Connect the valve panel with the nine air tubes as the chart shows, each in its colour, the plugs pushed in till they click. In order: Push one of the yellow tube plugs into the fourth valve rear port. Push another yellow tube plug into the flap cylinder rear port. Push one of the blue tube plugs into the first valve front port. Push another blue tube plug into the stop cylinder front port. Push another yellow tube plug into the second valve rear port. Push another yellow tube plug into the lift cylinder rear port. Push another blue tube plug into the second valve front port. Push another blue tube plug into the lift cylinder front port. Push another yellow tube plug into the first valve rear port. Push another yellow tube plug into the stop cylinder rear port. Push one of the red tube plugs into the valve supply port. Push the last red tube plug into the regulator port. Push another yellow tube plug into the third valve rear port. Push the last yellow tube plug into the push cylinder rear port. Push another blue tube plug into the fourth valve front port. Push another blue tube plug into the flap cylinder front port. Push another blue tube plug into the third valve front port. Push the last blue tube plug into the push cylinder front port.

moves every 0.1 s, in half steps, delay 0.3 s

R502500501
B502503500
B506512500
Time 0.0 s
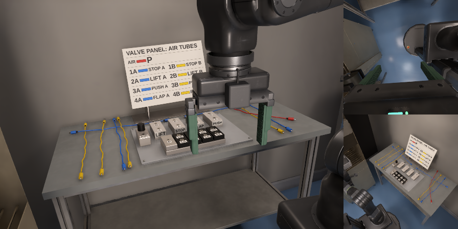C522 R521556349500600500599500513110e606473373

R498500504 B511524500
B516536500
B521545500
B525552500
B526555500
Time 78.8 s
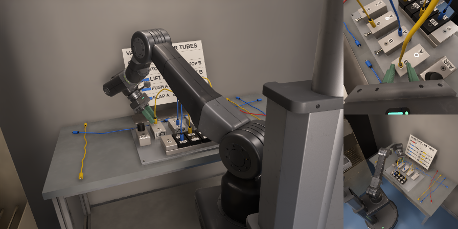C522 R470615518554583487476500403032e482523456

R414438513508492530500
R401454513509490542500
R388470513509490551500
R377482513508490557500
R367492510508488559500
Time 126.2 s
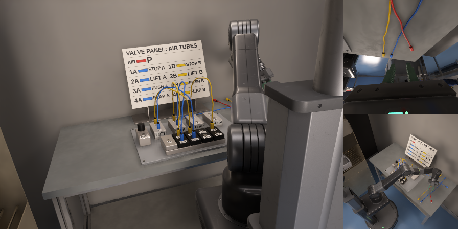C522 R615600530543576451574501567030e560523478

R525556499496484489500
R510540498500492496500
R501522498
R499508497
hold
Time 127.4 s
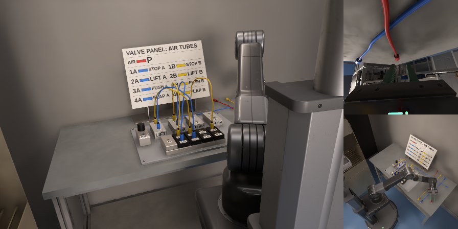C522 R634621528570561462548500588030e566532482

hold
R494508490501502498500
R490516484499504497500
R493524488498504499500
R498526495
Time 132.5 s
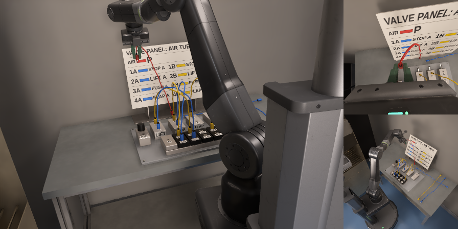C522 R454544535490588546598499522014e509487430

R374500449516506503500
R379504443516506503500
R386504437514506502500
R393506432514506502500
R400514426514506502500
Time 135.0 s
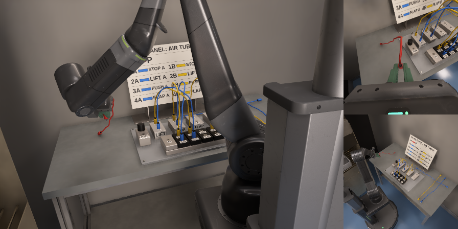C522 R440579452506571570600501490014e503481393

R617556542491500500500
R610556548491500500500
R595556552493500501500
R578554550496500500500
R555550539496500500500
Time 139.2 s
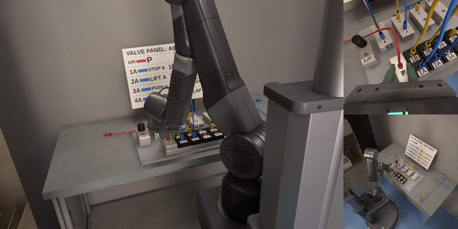C522 R488615474506579560599500489030e509483420

R498468477500504500500
R495454464502506501500
R489452453503512499500
R483462448500522500500
R470478455496532500500
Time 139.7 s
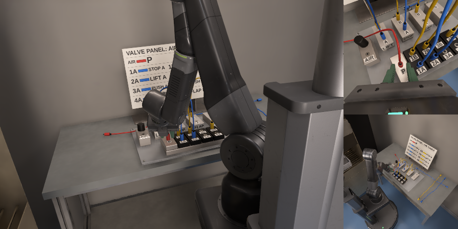C522 R487611472507580560599500488030e511481415

R462488469490542502500
R452494489484546506500
R447492504477548511500
R445488518472548518500
R442486528470546521500
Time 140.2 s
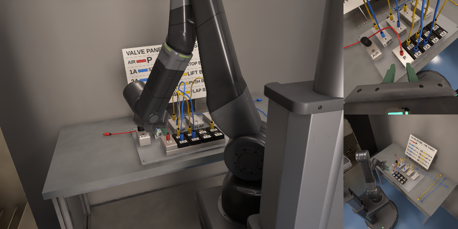C522 R481603460520581555594500465030e510479402

R440490538470546526500
R437492545471546528500
R433496557473546534500
R431500567476548537500
R425504575481548540500
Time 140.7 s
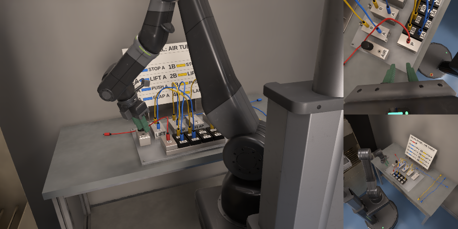C522 R465600465522595522570500428030e504482409

R417506578484546543500
R415506581486546544500
R417506587489546546500
R419510588496546547500
R419516588500546547500
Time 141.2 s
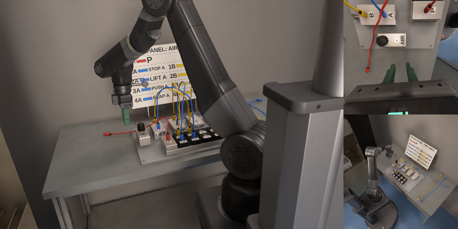C522 R444600484491600497532500405030e498490426

R422524585503544546500
R432532578504540542500
R449540560507532532500
R463546540507522523500
R479546521505514513500
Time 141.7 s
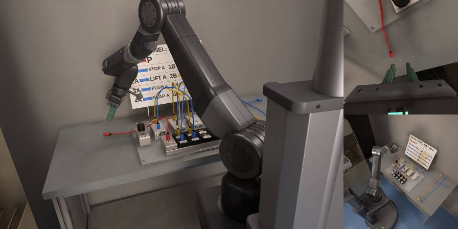C522 R421604508451587505490500401030e493501441

R493542510504506506500
R500526500
R504512497
R504504497
hold
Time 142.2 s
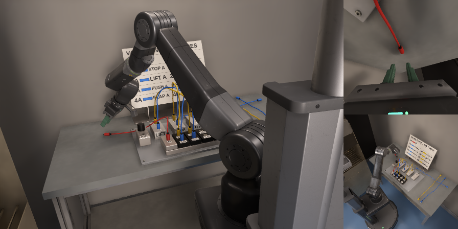C522 R411616519438576518471500404030e487511448

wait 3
R502498496
hold
hold
R504498497
hold
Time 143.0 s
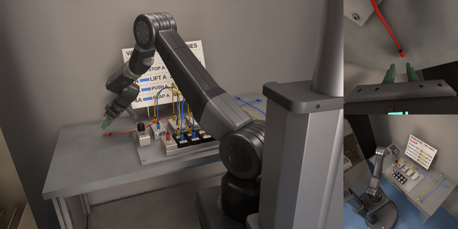C522 R411618519438576519471500404030e487511449

hold
R505504494499498502500
R507510490500494504500
R509520491501492503500
R508526493501492503500
R505528494
R504526495
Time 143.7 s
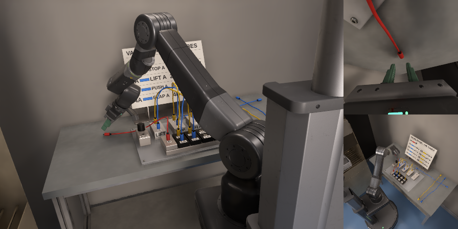C522 R412620518436575517473499404030e487512450

R504520497
R503510499
R501502498
hold
hold
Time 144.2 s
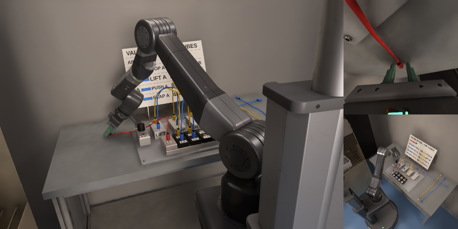C522 R413627517435574515477499403030e486515453

hold
R503496499500498500470
hold
R503498499
hold
hold
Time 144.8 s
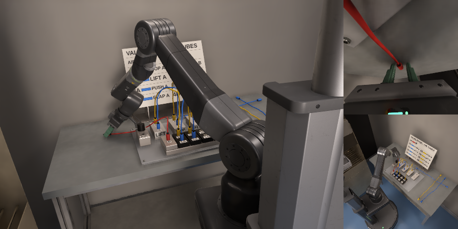C522 R413628517435574515477500403030e486516453

hold
R503492499
R504484497
R504466495500496496500
R509446495498490486500
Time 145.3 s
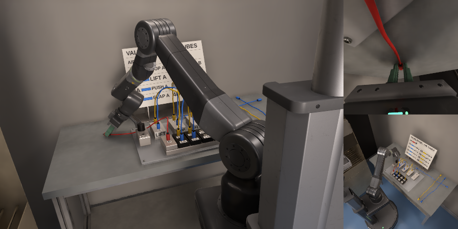C522 R413628517435574515478499403013e486516453

R518438486497480474500
R531444472496470458500
R549448457498466444500
R568446441501464436500
R583446428505464434500
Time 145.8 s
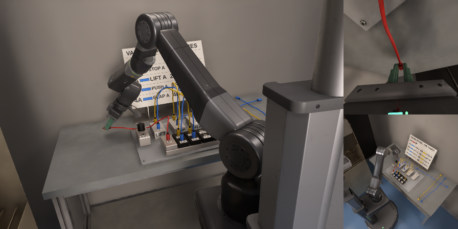C522 R414619516440579510483500401013e488510449

R591452426507464433500
R591460428514464433500
R591466430518464433500
R585472436523462433500
R573480448528462436500
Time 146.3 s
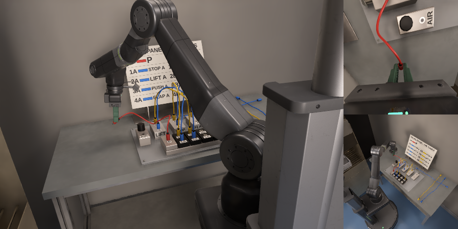C522 R431605502487599499516501401013e488501436

R557498467530464441500
R541516488528468449500
R532536506524476463500
R530552516514486480500
R525548516506492492500
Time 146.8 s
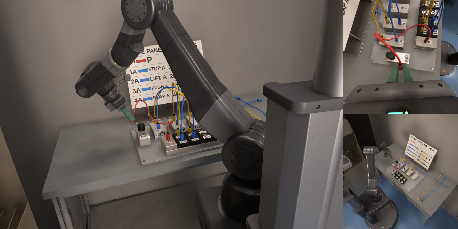C522 R453598486545584528552501414013e485496421

R517530510
R509512504
R504504500
hold
hold
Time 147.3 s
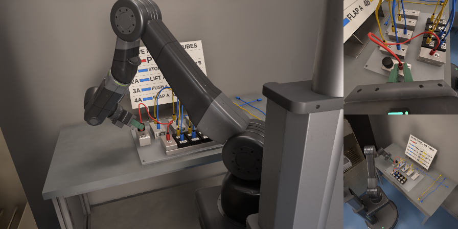C522 R460609489556570544562500422013e478502423

hold
hold
R504500500504500497500
R504502502506500492500
R504506502506500492500
R502508501
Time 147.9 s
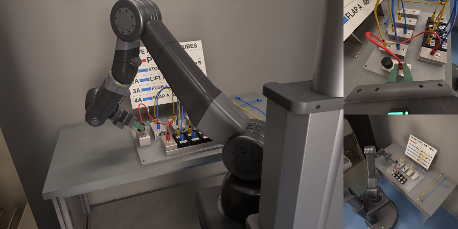C522 R460610489556570544562500422013e478503423

R504508502501500498500
R505506503
R509504504
R508504506
R507506503
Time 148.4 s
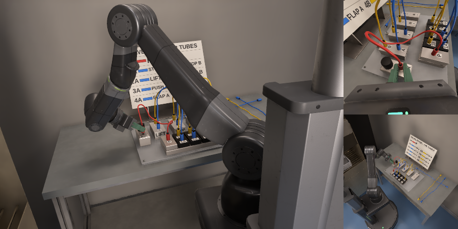C522 R461612490559566547562499422013e475505424

R502510501
R501518498
R499524497
R499524497
R500516500
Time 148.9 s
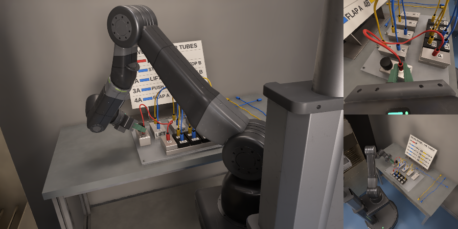C522 R461613490559566547562500422013e474506425

R504508502
R505500503
R505498503
hold
hold
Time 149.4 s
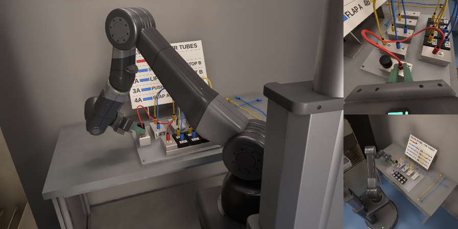C522 R461614490559565547562500422013e473507425

R505498503500500500515
R505498503500500500509
hold
hold
hold
R501500498
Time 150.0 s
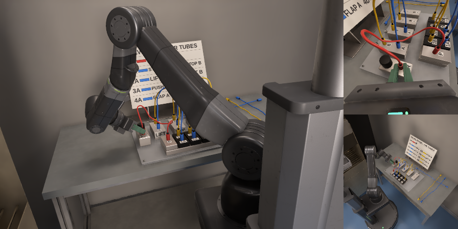C522 R461614490559567546562499422013e474507425

hold
hold
R499494497
R496488494502500501500
R484470486501500503500
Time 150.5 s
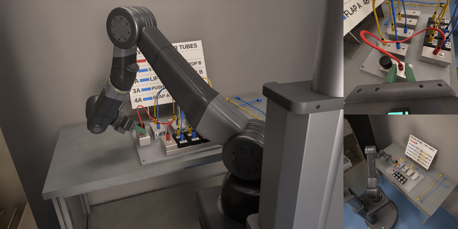C522 R461614490559566546562499422022e474507425

R466446477498500504500
R454418471495498506500
R447398468490494511500
R455388468485492517500
R472390471481488522500
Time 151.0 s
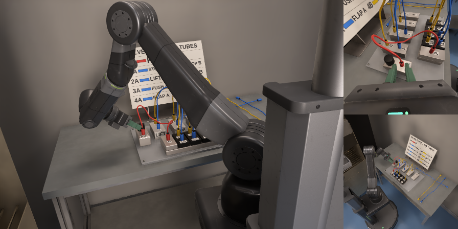C522 R455606487557568546563500422022e475504422

R495396478478484523500
R518402480475480524500
R542410482472478527500
R565418484470476526500
R585428485467474522500
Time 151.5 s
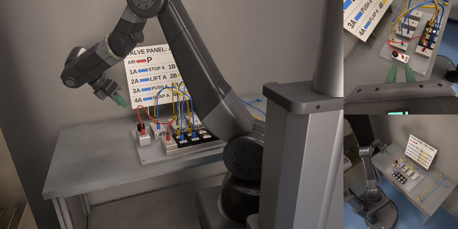C522 R448577479539584539571500430022e491489411

R595442485466472521500
R603460489466470520500
R613474496467470518500
R619488501467472513500
R622500505468472511500
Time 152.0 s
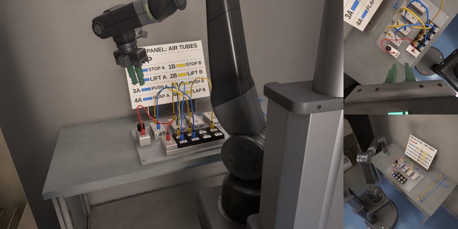C522 R468558475510598518586500450022e522476403

R625512508470472508500
R627522512471472506500
R626532513471474504500
R625538517471474502500
R626542520471474500500
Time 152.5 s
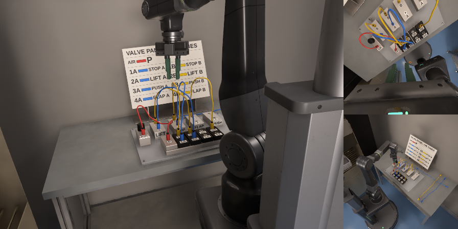C522 R501557476496599490597501475022e536474399

R628546525471476500500
R629548526472476498500
R628554525475476497500
R625558521476478495500
R626560520475478492500
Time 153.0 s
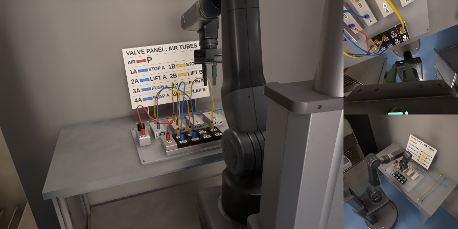C522 R534567481498593463600501498022e537476415

R625564521477478493500
R623568525477480493500
R621572529477482492500
R619574530480482491500
R613576527482482491500
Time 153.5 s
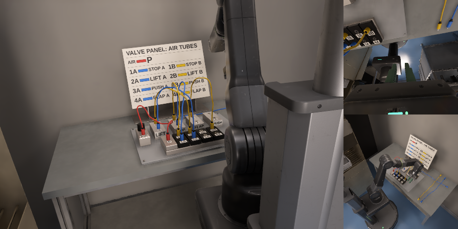C522 R568583488509582444598501518022e543486441

R605582525484484492500
R593586524486486491500
R575584520488488492500
R552576516492490494500
R529562509495494496500
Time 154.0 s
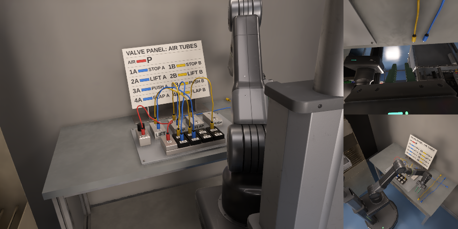C522 R598604495522571433595501532022e556505465

R513542502
R504522497
R501508498
hold
R498500499
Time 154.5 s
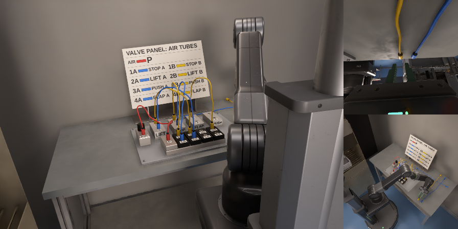C522 R609620498527566430593501537022e563521476

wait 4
R496500498
R495500497
hold
hold
hold
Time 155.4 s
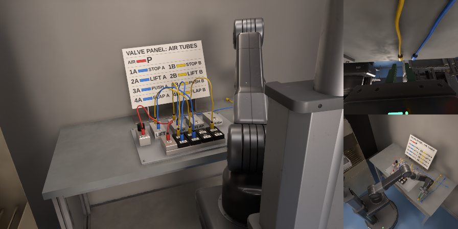C522 R608621498528566430593500537022e563522476

R503508495501502498508
R504520491499506497500
R503526493
R501524498500502500500
R498516499
R499510497
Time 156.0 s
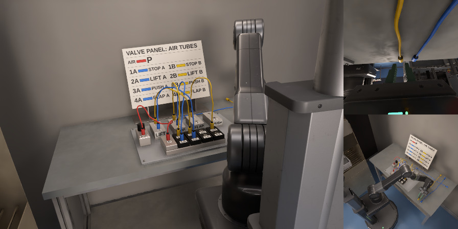C522 R609623497527566429594499535022e563523477

hold
hold
hold
R499498497500500500470
hold
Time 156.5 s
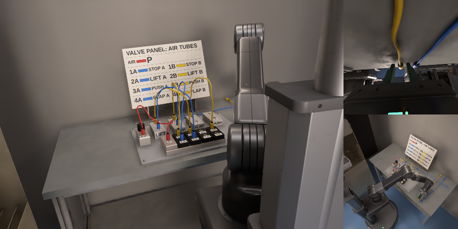C522 R609627497526565429594500534030e564526479

hold
hold
hold
hold
R498494499
R496486498
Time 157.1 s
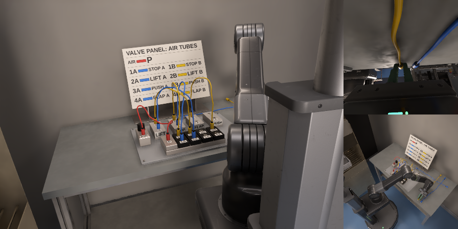C522 R609627497526565429594500534013e564526479

R496470494504500502500
R497448488509498504500
R493434477517496506500
R487432467526492510500
R476436458533490514500
R468442451539488516500
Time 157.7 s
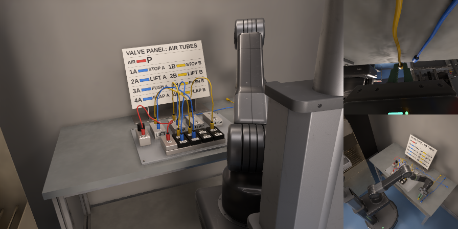C522 R609621496525568431594500535013e564520475

R458450449540488519500
R448454447541488521500
R439460447543488522500
R432462448543488525500
R422466450544488528500
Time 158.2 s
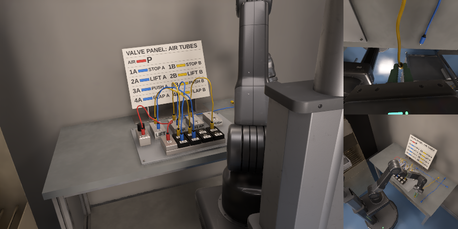C522 R602605485521589458590500544013e558492448

R410468451544488528500
R399476457545488530500
R389484468546488533500
R385490481544490534500
R385496494540492532500
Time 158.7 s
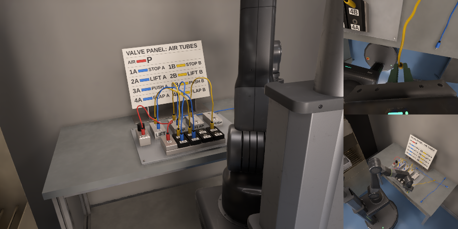C522 R582596471501600500584499554013e549475411

R386500512536492531500
R388504531532494526500
R395512550525496523500
R401522564518496517500
R414532570514498513500
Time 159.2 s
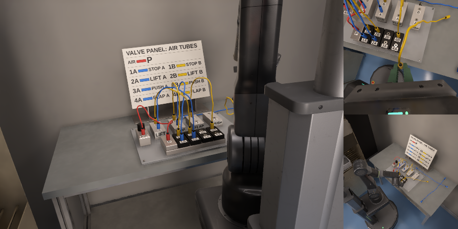C522 R552594467473589537580499561013e543473388

R427544565509498509500
R447546552506498507500
R465544537
R481532522
R490520511502500501500
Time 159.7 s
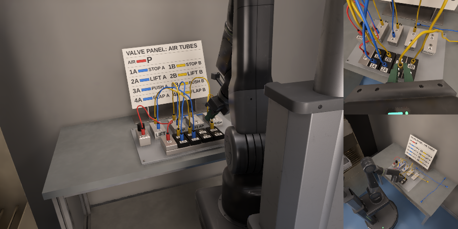C522 R528601483461577550578499562013e543474407

R496508505
hold
R500500500
hold
hold
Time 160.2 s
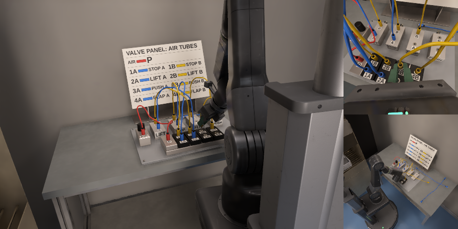C522 R522609489459575552578500562013e543478420

hold
hold
R500500500
hold
R503500499
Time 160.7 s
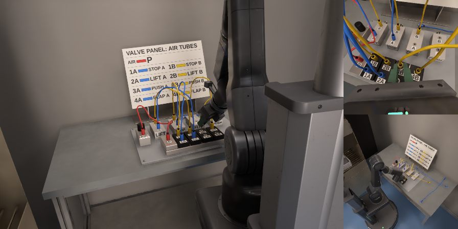C522 R522609489459575552578500562013e543478421

hold
hold
R498500499
hold
R500502500
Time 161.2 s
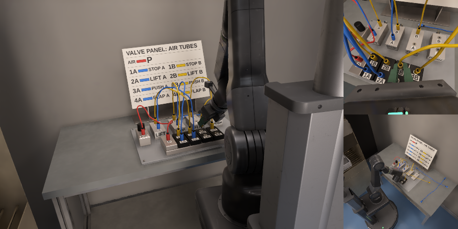C522 R523609489459575552578500562013e543478421

R503510499
R502518501
R500516500
R497510501
R496506503
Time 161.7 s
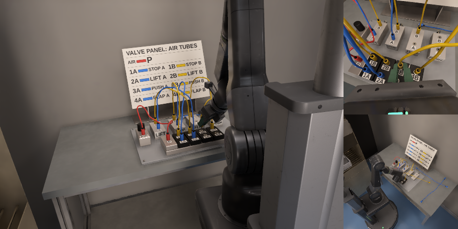C522 R523610489459575552578500562013e543478423

R496506505
R498508504
R499514502
R499522502
R500526500
